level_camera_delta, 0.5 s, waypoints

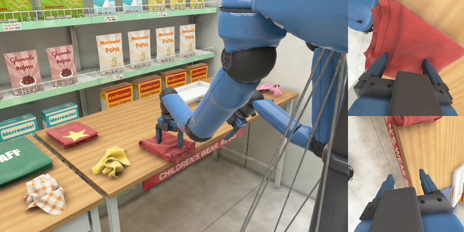R 214 591 1191, -50 80 33, -51 -58 63, 70. L -28 629 1151, 0 100 0, -90 0 44, 94. Base. Camera 1454, -1 40 92, 100 1 0

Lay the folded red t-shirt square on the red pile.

R467503476523505518500 L500500500 B500500500
